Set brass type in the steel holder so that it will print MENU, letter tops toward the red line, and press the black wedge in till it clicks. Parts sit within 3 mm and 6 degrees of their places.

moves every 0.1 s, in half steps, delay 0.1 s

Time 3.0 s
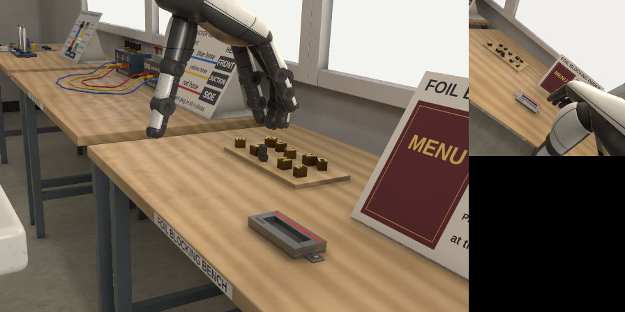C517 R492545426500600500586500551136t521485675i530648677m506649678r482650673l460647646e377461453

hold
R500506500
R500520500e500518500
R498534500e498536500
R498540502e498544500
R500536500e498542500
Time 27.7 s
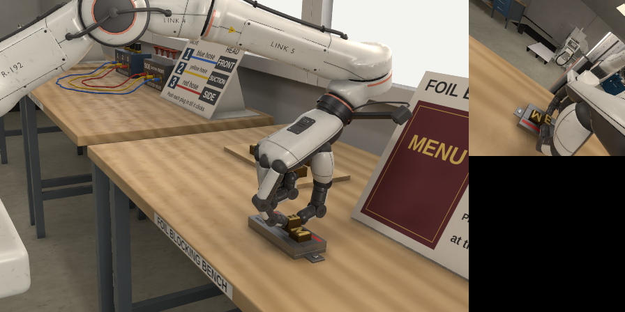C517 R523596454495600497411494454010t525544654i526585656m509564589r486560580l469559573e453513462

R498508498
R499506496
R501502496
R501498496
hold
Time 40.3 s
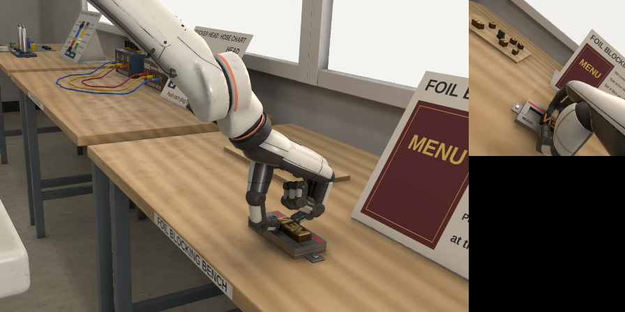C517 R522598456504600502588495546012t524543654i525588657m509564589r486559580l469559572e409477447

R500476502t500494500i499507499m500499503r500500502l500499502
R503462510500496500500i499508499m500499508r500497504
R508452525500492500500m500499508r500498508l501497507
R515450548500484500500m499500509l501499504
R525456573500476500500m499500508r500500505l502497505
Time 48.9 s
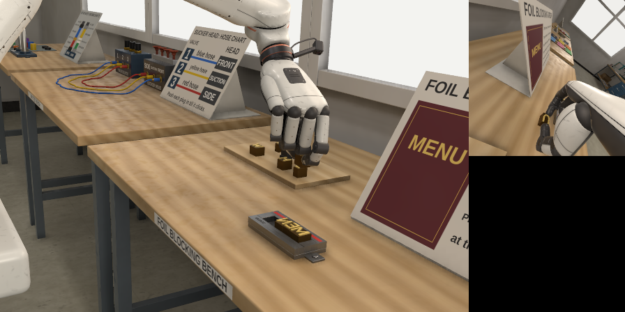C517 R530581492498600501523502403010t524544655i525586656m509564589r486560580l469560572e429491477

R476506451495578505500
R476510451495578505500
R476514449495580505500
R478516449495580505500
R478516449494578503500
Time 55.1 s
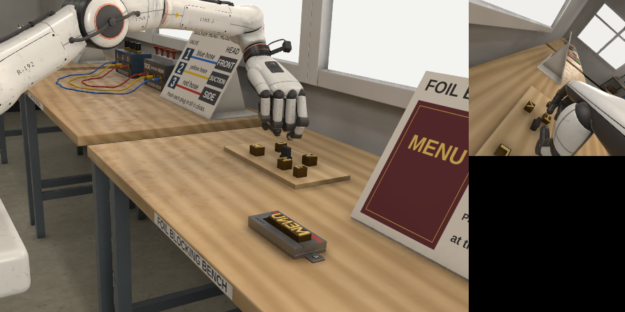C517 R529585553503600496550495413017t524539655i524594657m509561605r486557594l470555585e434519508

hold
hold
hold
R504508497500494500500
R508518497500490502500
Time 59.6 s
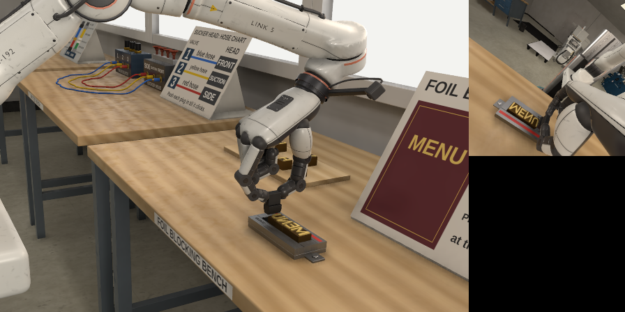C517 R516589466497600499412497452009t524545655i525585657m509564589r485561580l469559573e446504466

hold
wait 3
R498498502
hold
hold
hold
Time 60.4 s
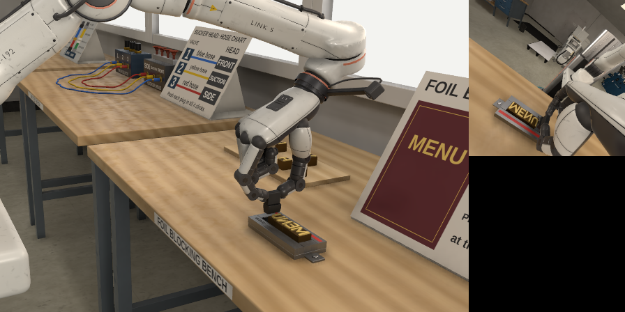C517 R516589467497600499412497452009t524545655i525585657m509564589r485561580l469559573e446504467

R496504501498500500500
R496510503
R496512503498498500500
R498510500
R498510500
R498510500
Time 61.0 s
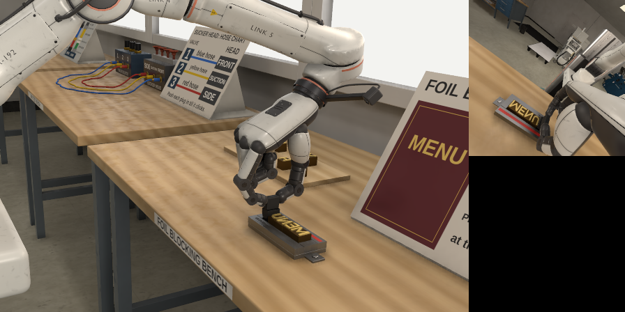C517 R516592467496600498413496451009t524545655i525585657m509564589r485561580l469559573e447505467

R498510500
R498510498
R498504498
hold
hold
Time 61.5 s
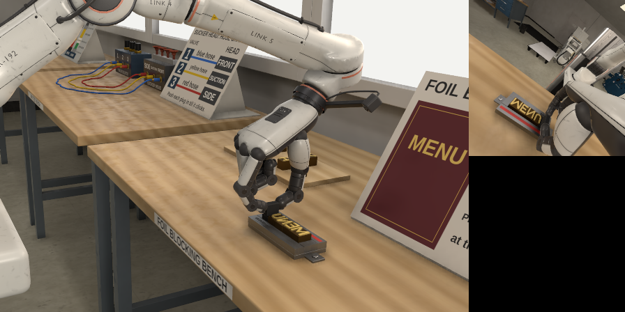C517 R516594467496600498413496451009t524544655i525585657m509564589r485561580l469559573e447506468

R498504500500504500500
R498510500
R498512500500502500500
R498518500500502500500
R498520498
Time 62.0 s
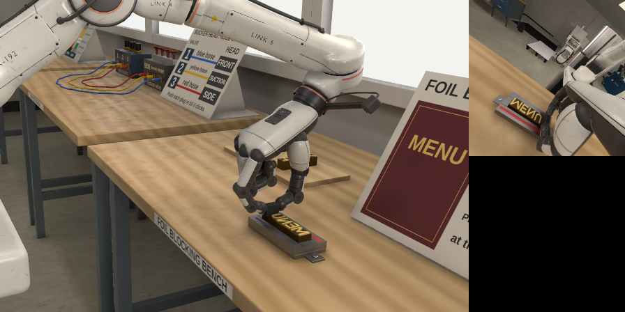C517 R516595467497600498412496454009t524545654i525585656m509564589r485561580l469559573e448506467

R498520498
R498520498
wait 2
R498512498
R498502498
R498496498
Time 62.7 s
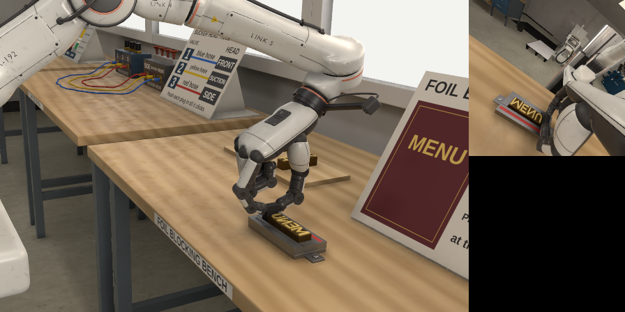C517 R516595467497600498411496454009t524544654i525585656m509564589r485561580l469559573e448506467

R498492500
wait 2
R498498500t502513494i503487493
R498500500t501505498i501495498
Rt500499500i500501500
Rt500498500
R498498500t500498500i500502500
R498496500t500498500i500502500
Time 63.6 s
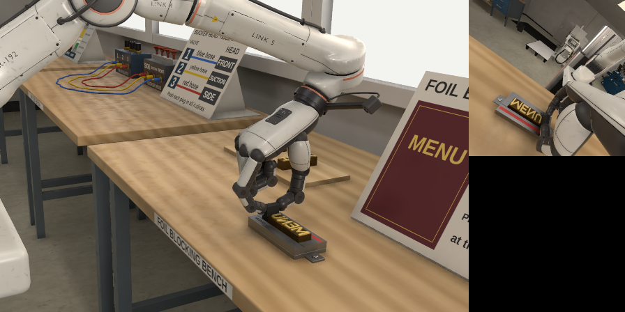C517 R516595467496600498412496454012t524542655i525587657m509564589r485561580l469559573e448506467

R498488500t500495500i499507499m500499502r500499502l500499502
R498476498502500498500t500498500i499504499m500498506r500497504
R498456498503500495500t500494500i499507499m500499508r501496505l501496504
R496438499503500495500t499493500i499507500m500500509r500498508l501498507
R496428499501500496500t499495500m500500508r500499507l501499505
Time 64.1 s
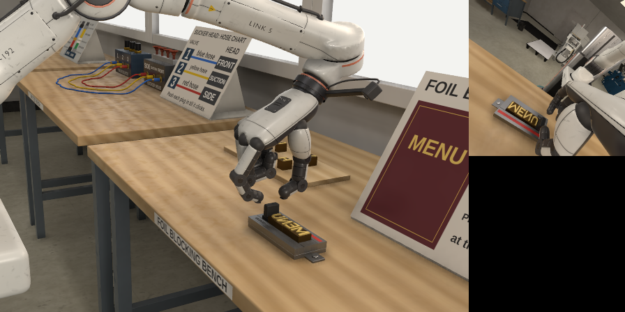C517 R516586467499600500411499454022t524536655i524596656m509563597r486557586l469556577e444502466

R498432498502500498500t500498500m500499507r500500506l501500503
R500448498m500499505l501500502
R498468498r500500503l500500502
R498486500l500500503
Rr500500502
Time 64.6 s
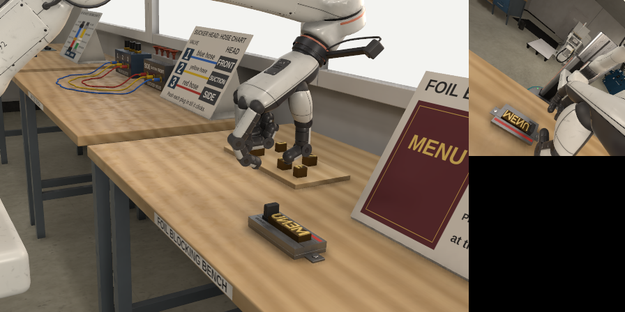C517 R516574467501600501412501453025t524534654i523599656m509562605r486557592l469556582e442499466

Rm500500501l501500502
hold
R498498498
Rl500500501
hold
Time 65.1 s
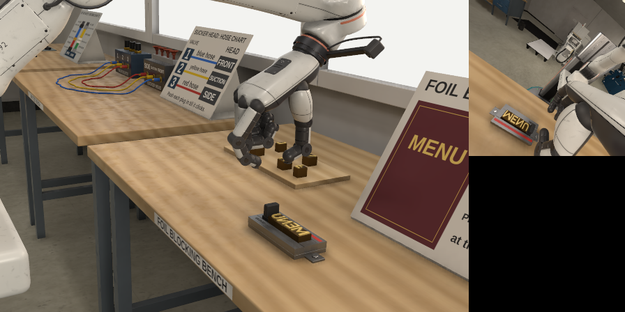C517 R516574467500600500411500454025t524534655i523599656m509562606r486557594l470556584e442500466

hold
hold
hold
hold
hold
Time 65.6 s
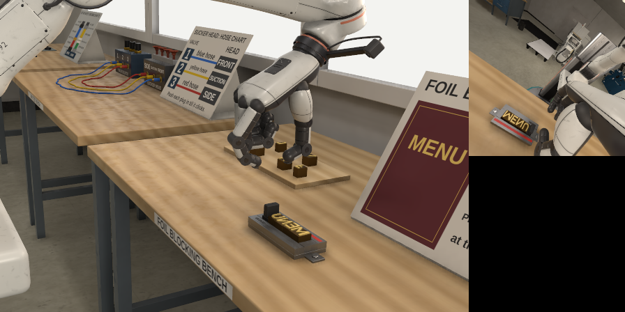C517 R516574467500600500411500454025t524534655i523599656m509562606r486557594l470556585e442500466

done
